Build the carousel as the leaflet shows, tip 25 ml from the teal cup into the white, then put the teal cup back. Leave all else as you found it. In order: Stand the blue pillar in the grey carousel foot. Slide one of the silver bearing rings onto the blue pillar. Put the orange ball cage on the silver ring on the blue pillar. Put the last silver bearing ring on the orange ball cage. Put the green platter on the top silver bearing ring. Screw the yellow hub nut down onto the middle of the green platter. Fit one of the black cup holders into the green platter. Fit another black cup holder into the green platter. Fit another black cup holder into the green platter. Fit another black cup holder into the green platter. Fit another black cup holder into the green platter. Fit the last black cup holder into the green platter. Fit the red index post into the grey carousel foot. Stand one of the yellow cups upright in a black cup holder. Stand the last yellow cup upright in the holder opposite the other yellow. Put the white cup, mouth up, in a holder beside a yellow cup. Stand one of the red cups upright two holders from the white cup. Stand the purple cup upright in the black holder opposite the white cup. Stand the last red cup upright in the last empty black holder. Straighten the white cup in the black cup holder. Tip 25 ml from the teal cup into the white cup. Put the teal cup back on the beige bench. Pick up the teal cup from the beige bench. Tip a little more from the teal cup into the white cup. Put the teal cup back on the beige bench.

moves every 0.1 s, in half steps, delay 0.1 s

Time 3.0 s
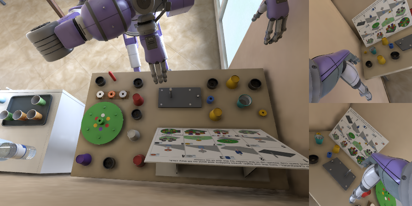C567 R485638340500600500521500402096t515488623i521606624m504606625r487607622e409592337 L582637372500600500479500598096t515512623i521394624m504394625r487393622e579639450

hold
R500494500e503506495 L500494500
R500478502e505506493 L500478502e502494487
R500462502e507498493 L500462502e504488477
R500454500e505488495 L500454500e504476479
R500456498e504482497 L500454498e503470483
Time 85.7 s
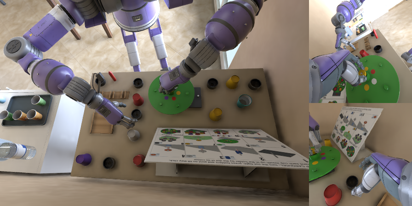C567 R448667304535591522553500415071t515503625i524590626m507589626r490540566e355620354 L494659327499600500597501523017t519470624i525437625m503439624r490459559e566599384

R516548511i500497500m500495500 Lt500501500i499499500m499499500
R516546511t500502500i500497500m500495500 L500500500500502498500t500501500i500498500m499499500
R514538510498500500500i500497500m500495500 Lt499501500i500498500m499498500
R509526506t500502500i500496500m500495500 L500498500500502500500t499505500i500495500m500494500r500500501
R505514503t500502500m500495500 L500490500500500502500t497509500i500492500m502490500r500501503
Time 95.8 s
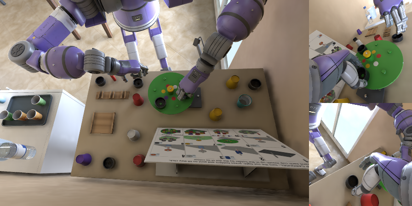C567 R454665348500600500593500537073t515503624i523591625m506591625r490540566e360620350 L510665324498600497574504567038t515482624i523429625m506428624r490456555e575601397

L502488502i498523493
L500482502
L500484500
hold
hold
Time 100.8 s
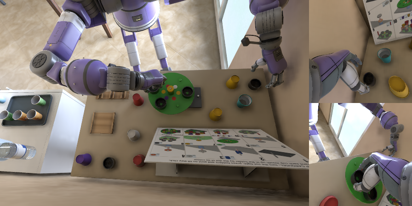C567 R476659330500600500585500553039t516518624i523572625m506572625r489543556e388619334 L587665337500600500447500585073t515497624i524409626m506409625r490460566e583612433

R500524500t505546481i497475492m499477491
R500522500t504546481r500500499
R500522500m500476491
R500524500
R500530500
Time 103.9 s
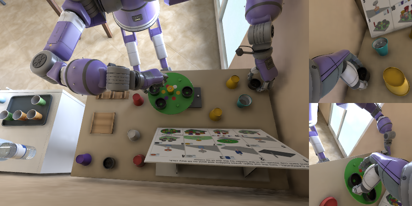C567 R477657330500600501585499553060t515509625i524584625m506584625r490541565e388619334 L586679337500600500448500585045t515484624i524425626m506424626r490460566e583613431

Rr500500501 Lt500494499i500502499m500503499
R498498498t500497500i500503500m500503500 L500496500t501485498i499504498m500507498r500500498
R491484487500504500500t500493500i500507500m500507500 L500480500t502478496i499508498m500509497r500500497
R480472471500510500500 L497458496500504500500i499510498m500509498r500500497
R463474446500518500500 L481444485500514500500t502480496i499511498m500510498r500500497e502496498
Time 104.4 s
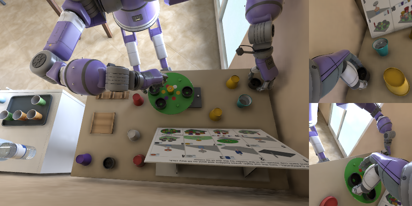C567 R476656328500600501586499552066t515507625i524587625m507587625r490540566e388618335 L586677337500600500448500585041t515482624i524427625m506426625r490460564e583612432

R449480422500524500500e469484510 L460438471500526500500r500500497e501488485
R438488408500532500500 L431442466502540500500r500500497e499480476
R435494404498540500500 L410448468500552500500r500499497e499478474
R435504404498550502500 L406460479500560500500
R435506404498554502500 L412470488500562500500t501480496r500499497
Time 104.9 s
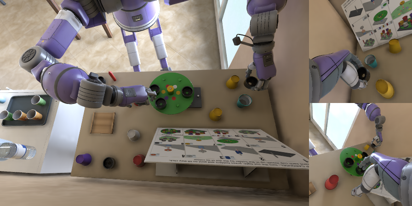C567 R462651308501600501596499528073t515503625i524591625m507591625r490540566e379615337 L573662331500600500474500596040t515482624i524427625m507426625r490459559e583609428

R437508406498558500500 L420478495500562502500
R438510408498560500500 L423482500500562502500
R438514408498558500500 L427486504500562502500r500499499
R438516408498554500500e493494503 L430488507500562502500
R437520404498550500500 L428490508500564502500
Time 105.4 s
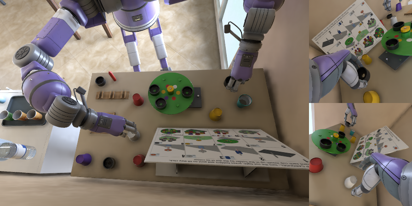C567 R446653284500600501597500477073t515503625i524591625m506591625r490540566e373615341 L551656330500600500530500595040t515482624i524427625m507426625r490458556e582605423

R437522406498544500500 L429490510500562502500
R442528411498536500500 L425492512500562502500
R448534420498528500500 L420494517500562502500
R465538446498518502500 L412496521500562500500e489492453
R480534469498510502500 L403498525500560500500
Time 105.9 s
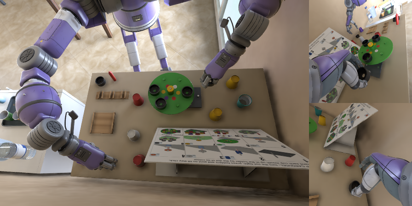C567 R429660260500600501582500442073t515503625i524591625m506591625r490540566e378617338 L531654333500600500578500563040t515482624i524427625m507426625r490457556e580601414

R493520485 L398504530502552502500t501483497i499509499m499508498
L404510530502542502500t502481496i499510498m499509497
R502500500 L429516524500530502500t501483497i499509498m500508497
L456522516500520500500t501485498i499508499m500507498
L481516508500508500500t501486498i499507499m500506499
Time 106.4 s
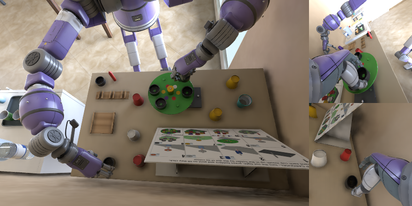C567 R426665255499600500579500439073t515503625i524591625m506591625r490540566e381618337 L506656340500600500598500522040t515482624i524428625m506427625r490457556e575598399

hold
Lm500506498
hold
L500500500
hold
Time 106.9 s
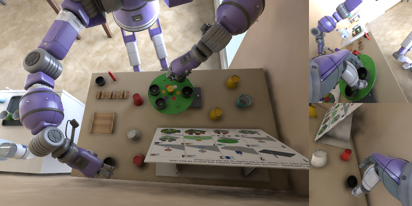C567 R426665255499600500579500439073t515503625i524591625m506591625r490540566e381618337 L504657341500600500598500520040t515483624i524427626m506426625r490457556e575599399

hold
L498514502500500502500t501482497i499509498m500508498
L496528503t502472493i498514496m500513496r500500501
L498530502t503467491i498517496m499515495
L498526500498500500500t503466490i498518496m499516495
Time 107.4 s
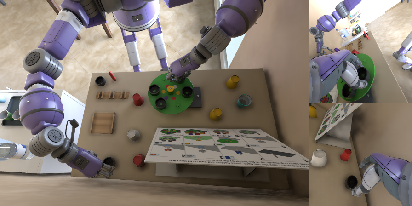C567 R426665255499600500579500439073t515503625i524591625m506591625r490540566e381618337 L504662341499600500598501520039t515482624i524428625m506427625r490457556e575600398

L500524500r500500499
L500522500
L500524500t503463488i498518495m500517494
L502530500t504459486i498520494m500518494
L502528500t504455483i497522493m499520493
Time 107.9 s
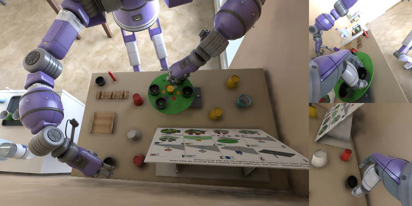C567 R426665256499600500579500439073t515503625i524591625m506591625r490540566e381618337 L504665341499600499598501521039t516483624i524429625m506428624r490457555e575601398

L502524500t504453481i497523493m499520493
L502510500
L502494500
L502486500
L502482500
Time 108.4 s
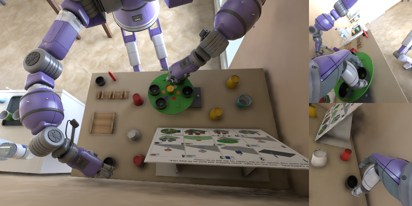C567 R426665255499600500579500439073t515503625i524591625m506591625r490540566e381618337 L504664341499600499598501520038t516482624i524429625m506428624r490457555e575601398

L500486500t503461486i497520493m500519493r500499500
Lt503465489i497519494m500518494
Lt504461486i497521493m500520492
Lt504457483i497524492m500522491
R498504500500502500500t500501500i500497500m500497500 Lt503465489i498519495m500518494
R498522502t500503500i500495500m500495500 Lt501487498i499506499m500506498
R499544504500502498500t500504500i500495500m500495500 L498492500500502500500t500501500i500499500m499500500
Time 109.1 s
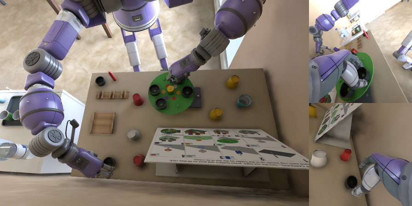C567 R426666255499600500579500438071t515503625i524589625m506589625r490540566e380619337 L504663341499600500598501520039t516482624i524428626m506427625r490456555e575600398

R498552502i500495500m500495500 Lt500501500i500499500m499499500
R498550500t500503500i500495500m500495500 L500494500500504500500t500501500i500498500m500498500
R500540500t500503500i500495500m500495500 Lt500501500i500497500m500497500
R500530500t500503500i500495500m500495500 Lt500505500i499495500m500495500r500501502
R500516500t500504500i500495500m500495500 L500492502500498500500t500509499i499490500m500490500r500502505
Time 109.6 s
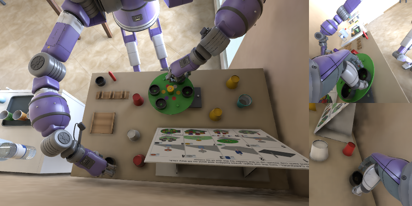C567 R426677256500600500578500438059t515508625i524582625m506582625r490540566e381625338 L504661341499600500598501518045t516485625i524425626m506424625r490456555e575600398

Rt500504500i500495500m500495500 L500482502500496500500t499506500i500492500m500492500r500503506
Rt500504500i500495500m500495500 L500480500t499502500m500497500r500502507
Rt500504500i500495500m500495500 L500482500t500499500r500501505
Rt500505500i500495500m500495500 Lt500498500
Rt500505500i500495500m500495500 Lr500500502
